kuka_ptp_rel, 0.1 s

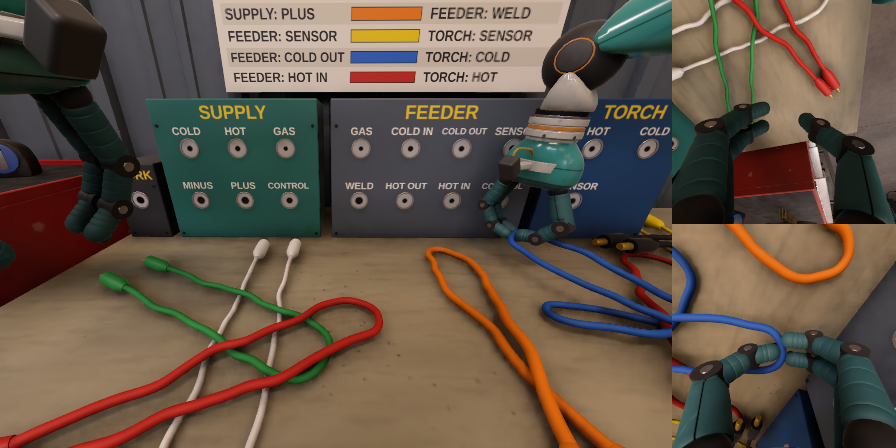R joints 99 62 -101 82 104 -63 7, 555 -273 40, 7 4 -100, 87 49 8, 2, tips 0 -12 129, 12 6 131, -12 8 132. L joints 81 64 -55 130 90 -106 63, 356 199 141, 7 16 -98, -94 34 -1, 32, tips 0 25 145, 12 -23 147, -12 -24 147. Torso joints 473. Base. Head 0 23. Camera 200 0 211, 92 0 -39, 0 -100 0

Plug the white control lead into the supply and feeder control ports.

R: PTP_REL {A1 -1.00, A2 -1.29, A3 0.14, A4 -1.53, A5 -0.33, A6 0.69, A7 -0.25}
R: GRIP(0.0)
L: GRIP(32.2)
